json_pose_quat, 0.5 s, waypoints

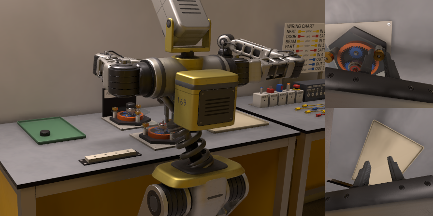R 319 -394 1022, 0 0 -100, 79 61 0, 40. L 326 -139 918, 0 0 -100, -27 -96 0, 24. Base. Camera -1112 825 1409, 82 -52 -25, -53 -85 4
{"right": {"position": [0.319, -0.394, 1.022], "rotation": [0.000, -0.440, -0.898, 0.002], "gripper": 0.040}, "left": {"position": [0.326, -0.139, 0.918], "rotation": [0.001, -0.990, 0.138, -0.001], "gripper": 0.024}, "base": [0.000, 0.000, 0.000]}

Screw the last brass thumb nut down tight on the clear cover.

{"left": {"position": [0.326, -0.138, 0.918], "rotation": [0.001, -0.770, 0.638, -0.001], "gripper": 0.000}}
